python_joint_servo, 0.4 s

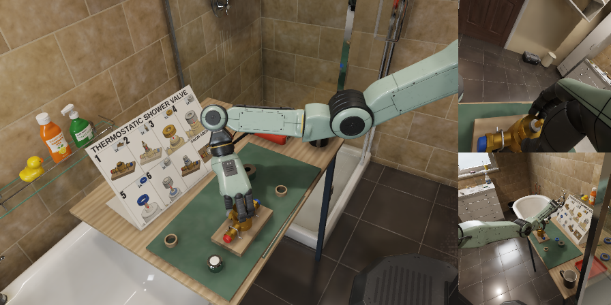R joints -18 52 42 36 -107 -105, 641 290 927, 0 0 -100, -64 77 0, 41, tips 19 27 149, 31 88 150, 8 88 150, -14 51 68. Torso joints 669. Camera 342 872 1691, 36 -67 -65, -91 -41 -9
arm.servo_j([-0.307, 0.914, 0.738, 0.624, -1.869, -1.836])
arm.gripper.move(0.041)
arm.move_thumb(0.019, 0.027, 0.149)
arm.move_index(0.031, 0.088, 0.150)
arm.move_middle(0.008, 0.088, 0.150)
arm.move_ring(-0.014, 0.051, 0.068)
torso.move(0.669)

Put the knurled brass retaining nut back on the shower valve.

arm.servo_j([-0.307, 0.917, 0.725, 0.622, -1.861, -1.842])
arm.gripper.move(0.026)
arm.move_thumb(0.021, 0.043, 0.145)
arm.move_index(0.030, 0.080, 0.149)
arm.move_middle(0.007, 0.079, 0.147)
